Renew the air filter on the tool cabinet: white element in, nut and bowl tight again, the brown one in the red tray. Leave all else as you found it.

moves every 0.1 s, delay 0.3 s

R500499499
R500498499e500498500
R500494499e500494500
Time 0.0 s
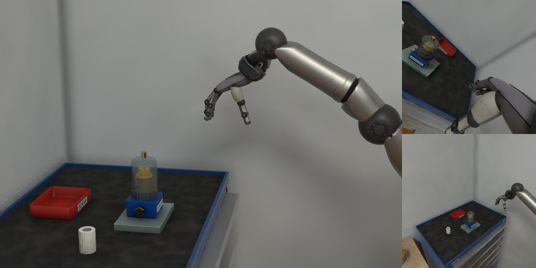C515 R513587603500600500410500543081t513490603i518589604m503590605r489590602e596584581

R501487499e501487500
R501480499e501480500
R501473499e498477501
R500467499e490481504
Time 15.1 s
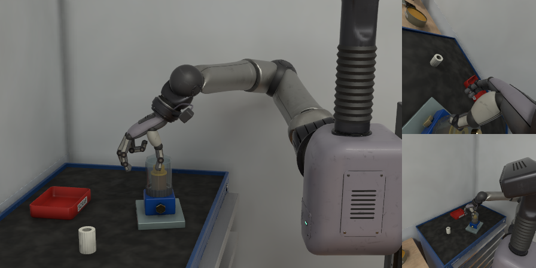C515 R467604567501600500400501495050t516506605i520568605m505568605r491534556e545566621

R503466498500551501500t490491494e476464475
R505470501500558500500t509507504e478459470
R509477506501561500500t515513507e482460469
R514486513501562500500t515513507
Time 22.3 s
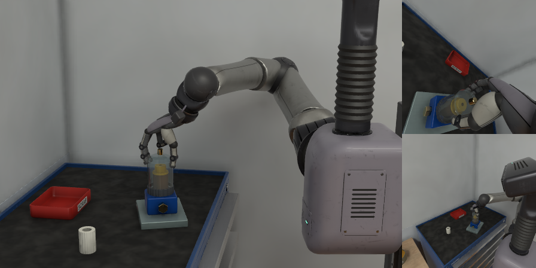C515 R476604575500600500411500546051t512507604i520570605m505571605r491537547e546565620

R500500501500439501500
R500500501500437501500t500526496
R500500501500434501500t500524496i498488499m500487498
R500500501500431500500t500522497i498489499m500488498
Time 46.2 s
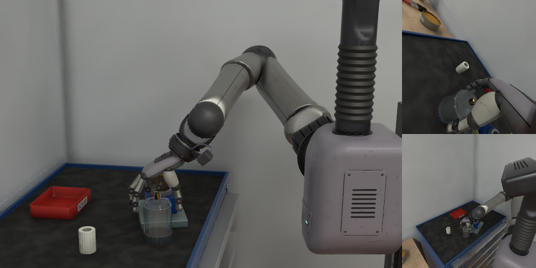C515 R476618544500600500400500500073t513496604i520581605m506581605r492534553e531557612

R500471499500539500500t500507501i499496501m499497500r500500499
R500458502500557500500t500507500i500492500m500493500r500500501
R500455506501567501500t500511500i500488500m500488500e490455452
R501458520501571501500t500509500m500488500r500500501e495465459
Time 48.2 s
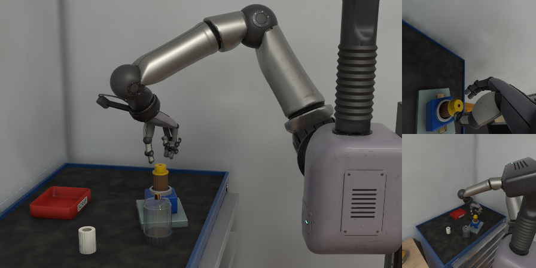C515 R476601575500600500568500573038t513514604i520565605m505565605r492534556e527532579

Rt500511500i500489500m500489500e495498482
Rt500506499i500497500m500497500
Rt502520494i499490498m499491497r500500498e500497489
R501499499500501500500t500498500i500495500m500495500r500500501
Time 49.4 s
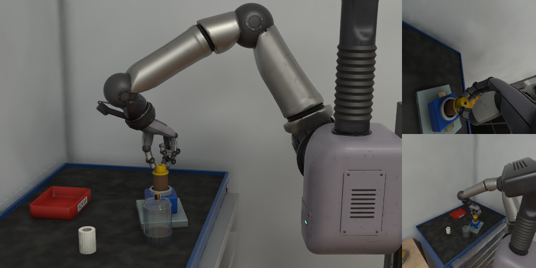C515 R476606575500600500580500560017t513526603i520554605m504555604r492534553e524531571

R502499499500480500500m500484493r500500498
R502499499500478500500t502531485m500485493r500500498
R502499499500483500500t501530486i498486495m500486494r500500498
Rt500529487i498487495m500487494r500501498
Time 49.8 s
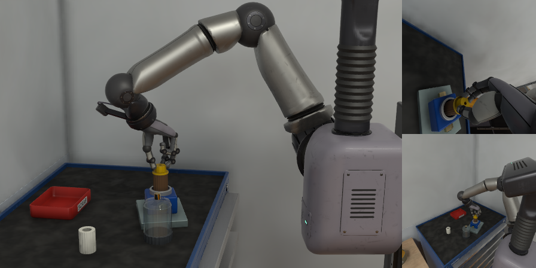C515 R476606575500600500574500567016t514526604i520553605m504554604r492534550e525530570

Rt500528487
Rt499527488m501488495
Ri498488496r500501499
hold
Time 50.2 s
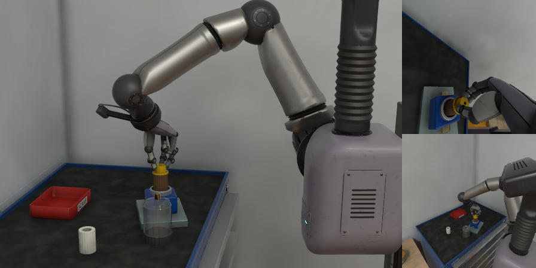C515 R476606575500600500562500579016t515525604i520553605m504554604r492535548e527529570

R502499499500498500500
R502499499500490500500t499526489m500488495e505499505
R502499500500481500500
R502499500500472500500
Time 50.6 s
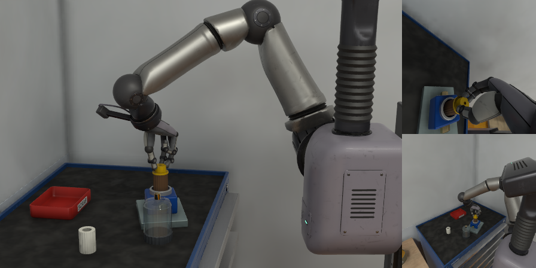C515 R476606575500600500561500579016t515525604i520554605m505554605r492536547e527529570

R501499499501468500500t498525489i498489496m500489495
R502499499501475500500e514496508
R502499499500485500500t499525490
R502500500500493500500m499488495
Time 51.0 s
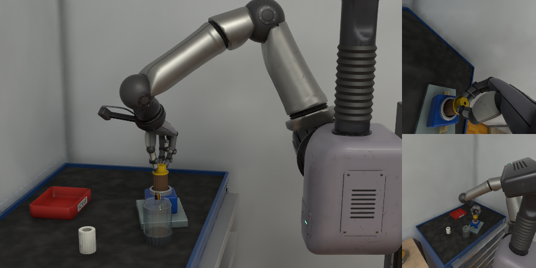C515 R476606575500600500540500592017t514525604i520553605m505555605r492536547e531528572

Rt500526489i498488496
hold
hold
R502499500500489500500t500527488m500487494
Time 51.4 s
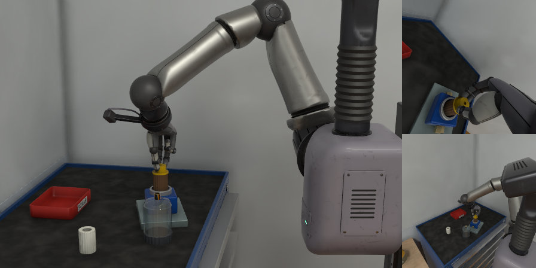C515 R476606575500600500528500596017t513525604i520553605m506555605r492536547e533527574

R502499500500476500500
R502500500500461500500e524498523
R502500500500450500500e525513554
R502500500500441500500e523538587
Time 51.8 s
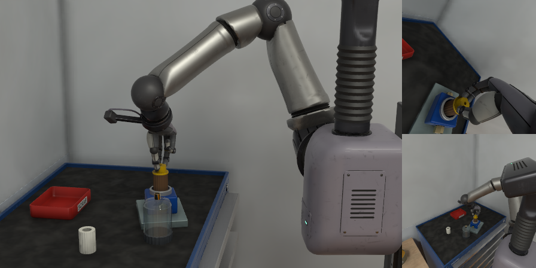C515 R476606575500600500522500598017t513525604i520553605m506555605r492536547e533527574

R501500500500436500500e521566606
R501500500500432501500
R501500500500429501500
R501500499500428501500e520623576
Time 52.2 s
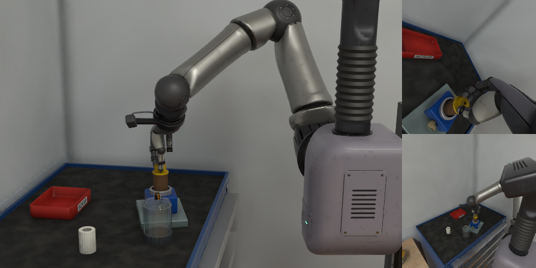C515 R476606575501600500469500595017t513525604i520553605m506555605r492536547e540530587

R500500499500427501500e517623553
R500500501500427501500
R500500502500428501500t504527488m498485494
R500500502501427501500
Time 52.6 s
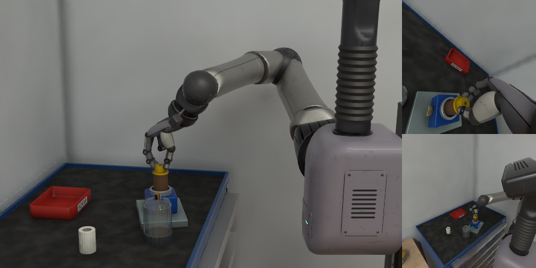C515 R476605574501600500412501547017t512526604i520553605m506556605r492536547e547559618

R499500502500427501500
R499500502499426501500
R499500501499426501500
R498500500498426501500e479472495
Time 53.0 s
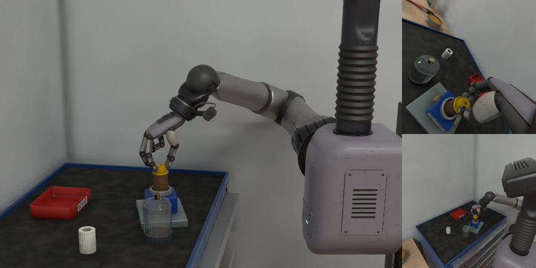C515 R477605575502600501404502471016t512526604i520553605m505556605r492536547e552586626

R498500500498426500500
R498500499498426500500
R498499499499426500500
R498498498499426500500
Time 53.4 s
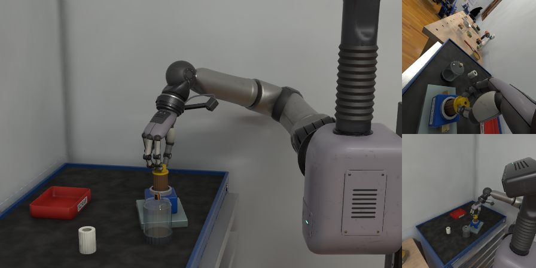C515 R477605575500600502463502407016t513526604i520553605m504555605r492536547e548581625

R498497498499426499500
R498497498499426499500
R499496497499426499500
R499496497499438499500
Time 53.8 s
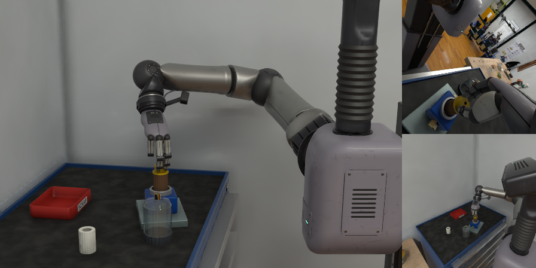C515 R477605576499600502531502405016t513526604i520553605m504555605r492536547e538572621

R500496497500459499500
R500496497500479499500
hold
hold
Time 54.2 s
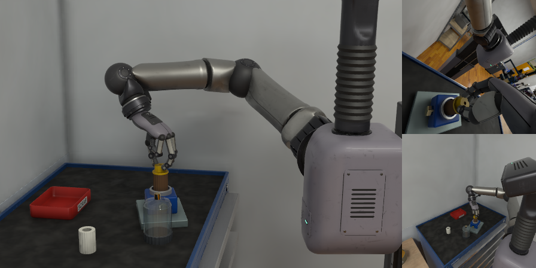C515 R476605576499600500587501450016t514526604i520554605m504555605r492536547e524564611

Rt501526489
hold
Rt500513496i499493498m500493497e501495498
R501497497500501500500t499500500i500499500m500499500
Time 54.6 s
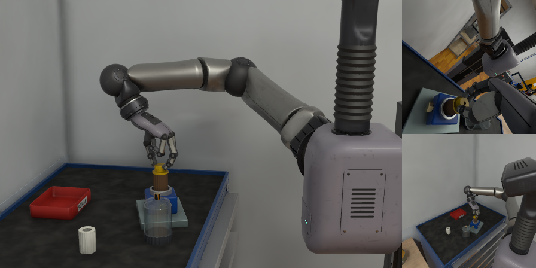C515 R476605576499600500592501461016t514526604i520554605m504555605r492536547e521563609

R501497497500508500500t500499500i500501500m500501500e505492499
R501497498500519500500t500498500i500503500m500503500
R501498498500535500500t500498500i500504500m500504500
R501499499500551500500t499495500i499505500m500505500r500499502
R501500500500563500500t499495500m500503500r500499504
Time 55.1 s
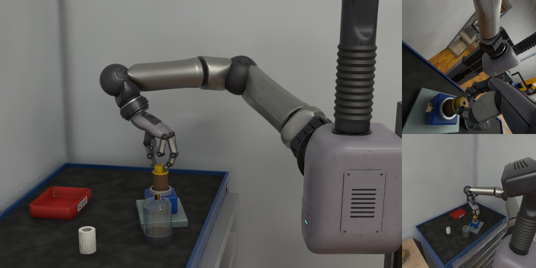C515 R476605575500600500591500460020t514523604i521555606m504556605r492536547e521562609

R501500500500570500500t499496500m501501500r500498505
R501500499499573500500t499498500r500499505e549532532
R501500497499574500500r500499505
R500500497498574501500e546553526
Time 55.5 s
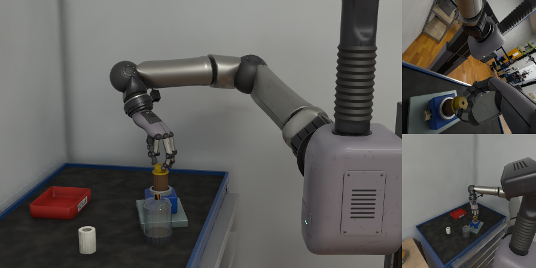C515 R476604575499600501564501423029t514519604i520560606m504561605r492535549e529563613

R500499497498574501500
R500498498498574501500
R500498498498575501500
R499498498499575501500
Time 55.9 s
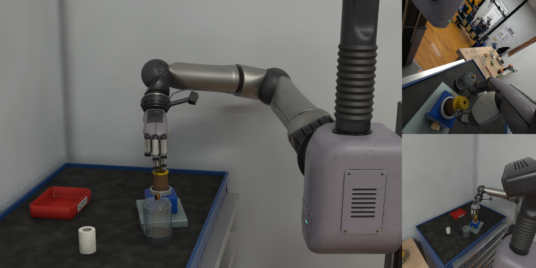C515 R476605575500600502490502401031t513518604i520561606m505561605r492533555e544574623

R499498498499575502500
R499498498499575502500
R499498499499575502500
R498498499500575502500e474455491
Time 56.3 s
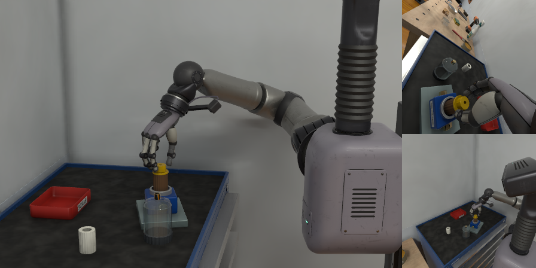C515 R477605575501600501421502438031t513518604i520561606m505561605r492533555e552587626

R498499499500575502500
R498500498500575502500
R499500498501575502500e457436466
R499499499501575502500
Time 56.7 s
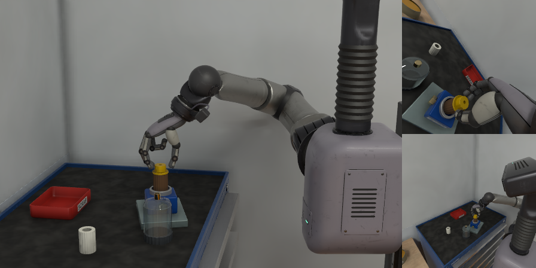C515 R477605575502600500401502514031t513518604i520561606m505561605r492533555e549580625

R500499499502574502500e462441452
R500499499502574501500e470440444
R501499499502574501500e478439436
R501498499502575501500e484444430
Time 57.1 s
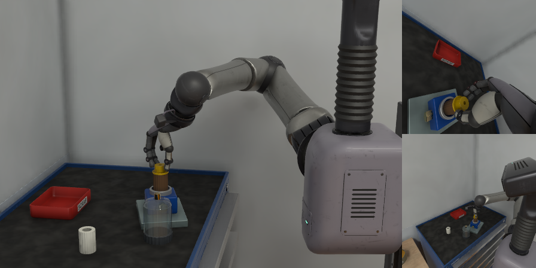C515 R476605575501600499442502581031t513518604i520561606m505561605r492533555e536561616

R501498499501575501500e486452428
R500497500501568502500t500503500i500498500m500498500e488464433
R499497499501556502500t501513497i500493498m500494498r500501499e491476445
R499497499501539502500t500504500i500494500m500495500r500501500e494486459
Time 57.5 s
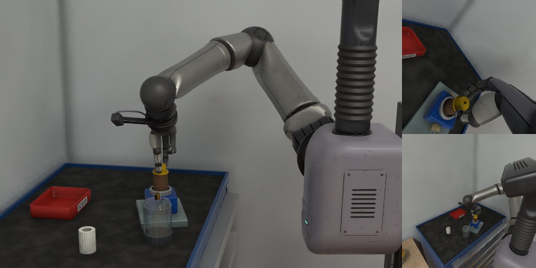C515 R476606575501600500518500598031t513518604i520561606m505561605r492533555e528543598

Rt500498500m500496500e497491473
Rt500496501i500502501m500497501r500500501
R501499499500502500500t501505499i500498499m500498499
R501499499500494500500t502520494i499491497m499492496r500500498
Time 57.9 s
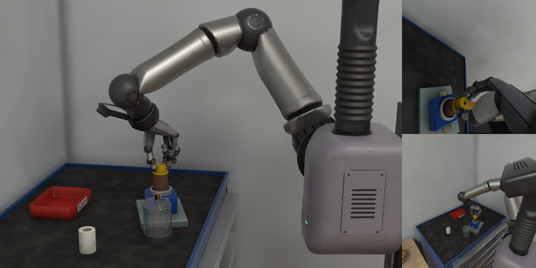C515 R476606575500600500574500567021t512523604i520556605m505556604r492534555e524533579

R500499498500483500500t504532487i498484494m499486493
R501499499500466500500t503529488i498487495
R502499499500449500500t501525490i498488496r500500498e523491510
R502499499500435500500t500522492i498489497m500488495r500500498
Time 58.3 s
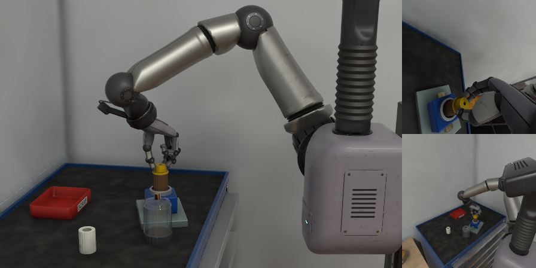C515 R476605575500600501577500563018t513524604i520554605m505554604r492534554e525532576

R501499499500427499500t500526489i498488496m500487494r500500498e538495529
R501499499501426499500t501529487i498486495m500486494r500500498e541501539
R502499499501428499500t501532484i498484494m500484493r500500498e536521564
R502500499501431500500r500500498e529547586
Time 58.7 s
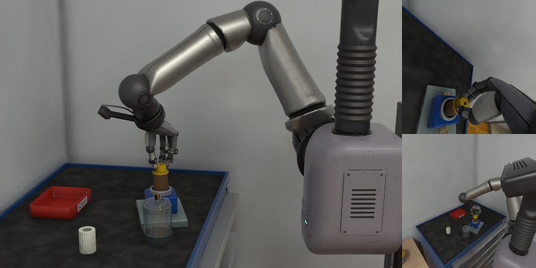C515 R476606575499600500543500590017t515524604i519553604m504554604r492534552e530530578

R502500499500430500500t500532485i499485494r500500498e524577599
R501500499500429501500t500530486m500485493r500500498e523601595
R501500499500426501500t499528487i498486495r500501498e522620581
R501500499500425501500t499527489i497488496m501486494e521625560
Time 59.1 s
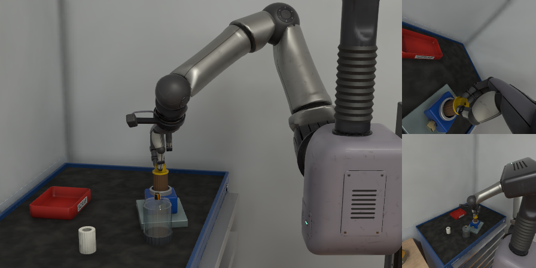C515 R476605575501600500467500595016t515525604i519553605m504554605r492534550e541534594

R501500500500424501500t498525490m501487494
R501500501500424501500t499524490i498489496r499501499
R501500501500423501500t500524490i499489496m500487494
R500500501500423501500t500523491
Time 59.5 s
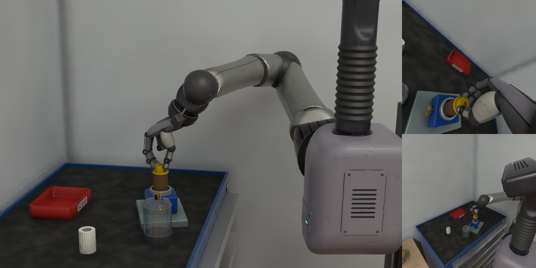C515 R476605574501600500410501543016t514525604i520553605m504554605r492535548e547566621

R500500501499422501500i499490496
R499500501499422501500e488483498
R499500501498422501500
R499500500498422500500
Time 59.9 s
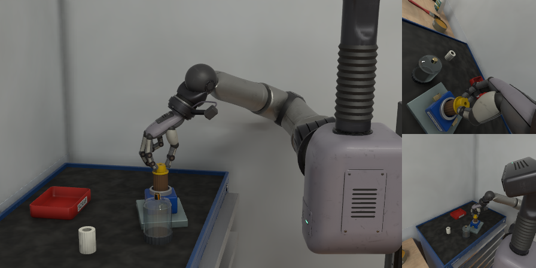C515 R477605575502600501407502463017t513525604i520552605m505555605r491536547e552587626

R498499500498422500500t500525489i498488496m499485493
R498498499498423500500t501527489i498487496
R498498499498423500500t501527488m500484492
R498497498499422499500t501528488i497487495
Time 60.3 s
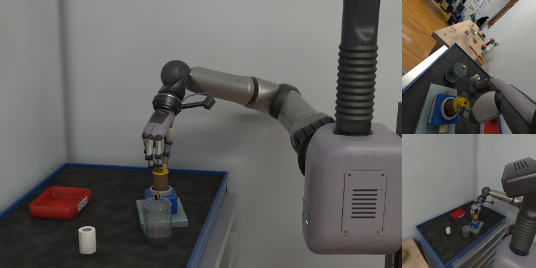C515 R477605575500600502465502406017t512525604i520553604m505555605r491536547e547580625

R499496498499422499500t501527488m500484493
R499496498500426499500t501525489i497488495m498485493
R499495497499445499500t501524490m498485494
hold
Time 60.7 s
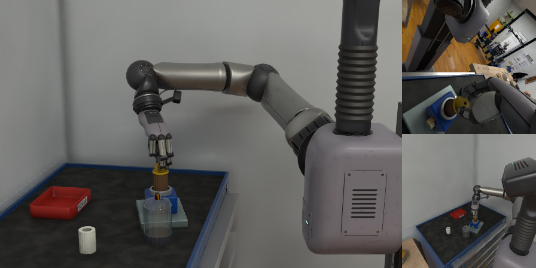C515 R477605576499600501546502411016t512525603i521552605m506555605r491536547e533567617

R500496497500486499500
hold
Rt501523491i498489496
Rm500486493
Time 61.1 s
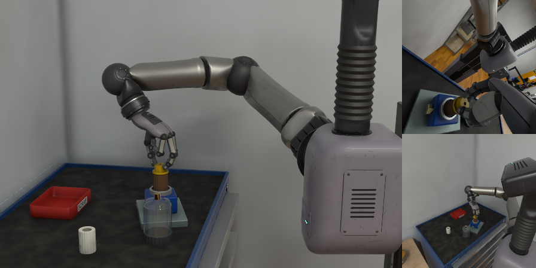C515 R476605576499600500590501457017t512525604i520553605m504555605r491536547e522563609

Rt501517494i498492497m500489495
R500497497500501500500t500506498i499497499m500496498
R500497497500504500500t500499500i500501500m500501500
R500497497500513500500t499498500i500502500m500502500
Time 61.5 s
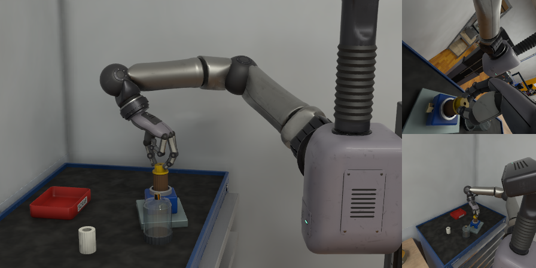C515 R476605576500600500592500461017t512525604i520553605m505555605r491536547e521562608

R500497497500526500500t499497500i500503500m500503500
R501499498500543500500t499497500i500503500m500504500
R501500500500558500500t500495500i500505500m500504500r500499504
R501500501499568500500i500503500
R501500500499572500500i500502500r501499504
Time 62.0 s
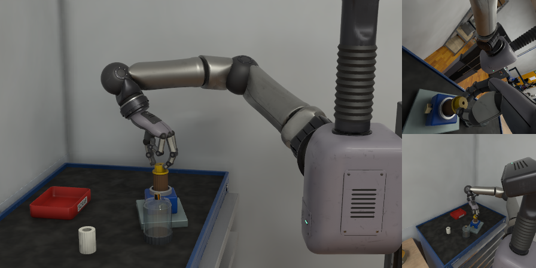C515 R476604575499600500587501451022t512522604i520556605m505557605r491536547e522562609

R501499498499573500500r501499504
R501500497499574500500t500500501i500501500m501500500r500499504
R501499497499574501500r500499504e544551522
R500499497498574501500
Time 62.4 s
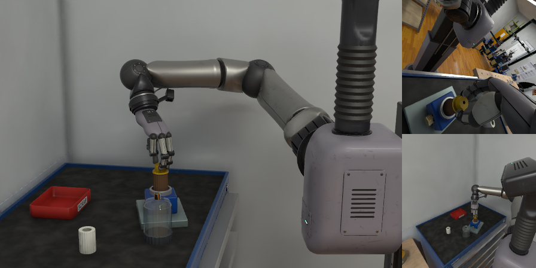C515 R476604576499600501538502408030t512518604i520560605m505561605r491535550e534567618

R500499497498574502500
R499499498498575502500
R499498498499575502500
R499498498499575502500
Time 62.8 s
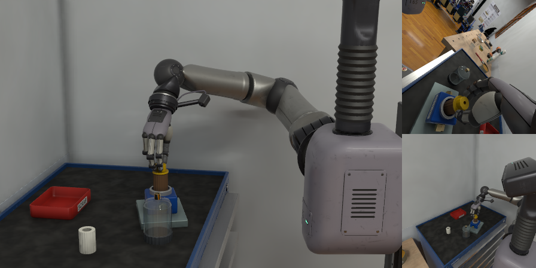C515 R477605575500600502461502408031t512518605i520561605m506561605r492534555e548580625

R499498499499575502500
R499498499499575502500e480464494
R499499499500575502500
R499499498500575502500
